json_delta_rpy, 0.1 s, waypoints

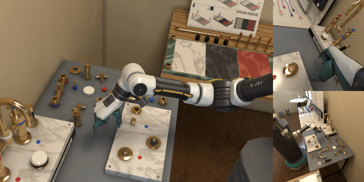R 483 -366 116, -2 5 -100, 92 39 0, 46, tips 15 5 124, 15 88 125, 6 44 74, -10 40 66, -21 40 59. Base. Camera 504 299 938, -12 -72 -69, -99 9 8

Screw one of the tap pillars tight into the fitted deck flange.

{"arm": {"position": {"x": 11.2, "y": -8.3, "z": 4.6}, "rotation": {"roll": -1.0, "pitch": -0.3, "yaw": -5.3}, "thumb": {"thumb_x": 0.0, "thumb_y": -0.3, "thumb_z": 0.0}, "index": {"index_x": 0.0, "index_y": 0.2, "index_z": 0.0}, "middle": {"middle_x": 0.0, "middle_y": 0.0, "middle_z": 0.1}, "ring": {"ring_x": -0.1, "ring_y": -0.2, "ring_z": 0.2}, "little": {"little_x": 0.2, "little_y": 0.0, "little_z": 0.0}}, "base": {"forward": -0.3, "left": 0.8, "turn_left": 0.0}}
